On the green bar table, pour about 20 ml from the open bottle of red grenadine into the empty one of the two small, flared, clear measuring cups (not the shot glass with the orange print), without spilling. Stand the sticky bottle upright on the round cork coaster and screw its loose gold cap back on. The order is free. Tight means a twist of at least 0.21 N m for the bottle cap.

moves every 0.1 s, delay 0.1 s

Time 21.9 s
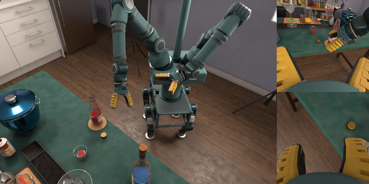C544 R483688417506576435409478466063e482591509 L533664432413517454453500588087e624593484

R502498491504496501500
R503500487506493502495
R502502478509490504500
R500503472512488506492
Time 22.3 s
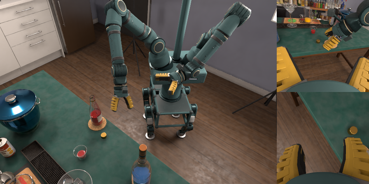C544 R483688413509581441412478457063e472599511 L533664432413517454453500588087e624593484

R500503470513488506500
R497504471513488506500
R492506473513487506500
R487508476513487506495
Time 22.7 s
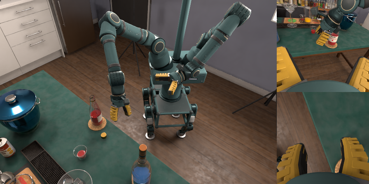C544 R482690400510591459424481438057e464613500 L533664432413517454453500588087e624593484

R484510478513487507500
R481511482513487507500
R478512485512487506500
R476512487512488506500
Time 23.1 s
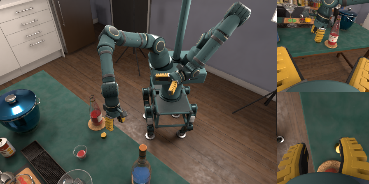C544 R475694392508597479439488422053e465626486 L533664432413517454453500588087e624593484

R476512488512488507500
R479511490511489506500
R484509493509492505500
R489505496506495503500
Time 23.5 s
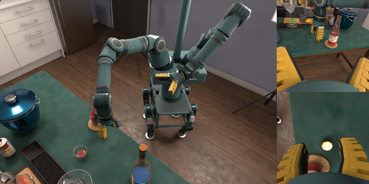C544 R466699387503600496453498412053e470637474 L533664432413517454453500588087e624593484

R496502498
hold
R500500500
hold
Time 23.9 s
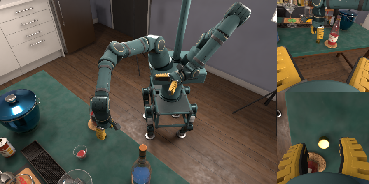C544 R464700387501600500456501410053e472640470 L533664432413517454453500588087e624593484

Re503495499
Re506491497
Re508489496
Re510487496
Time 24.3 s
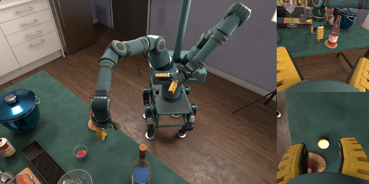C544 R464700387501600500456500410053e473638469 L533664432413517454453500588087e624593484

R500500499e511488496
Re511490496
R500500500e511490496
Re511490496
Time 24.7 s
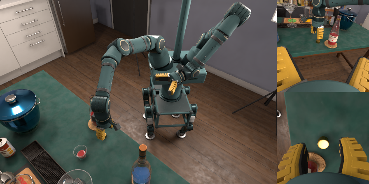C544 R464700386501600500456500410053e478634468 L533664432413517454453500588087e624593484

hold
Re505496498
hold
hold
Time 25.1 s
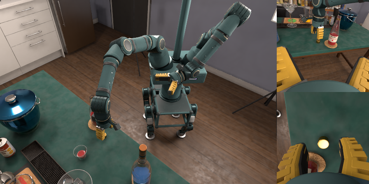C544 R464700386501600500456500410053e481631467 L533664432413517454453500588087e624592484

hold
hold
R494502504500499501500
R489506507500499501496e489504506
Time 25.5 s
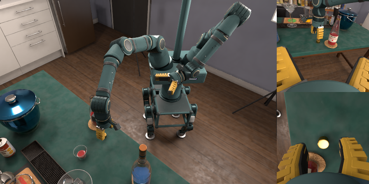C544 R464700386501600500456500410053e481630466 L533664432413517454453500588087e624592484

R488514507
R491521505
R496522503
R498518501500500501492
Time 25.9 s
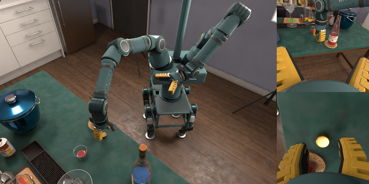C544 R459706389500600500457500410051e477633468 L533664432413517454453500588087e624593484

R499515500
R500513500500500500500
R500508500
hold
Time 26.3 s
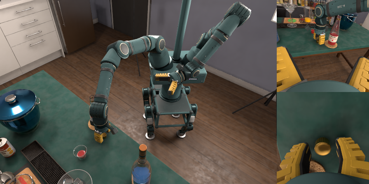C544 R459712389500600500457500410045e477636467 L533664432413517454453500588087e624593484

hold
R500500500500500500460
R500500500500500500460
R500500500500500500460
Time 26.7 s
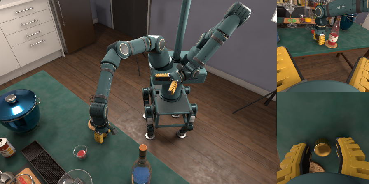C544 R459712389500600500457500410045e477637467 L533664432413517454453500588087e624593484

hold
R500500500500500500471
hold
hold
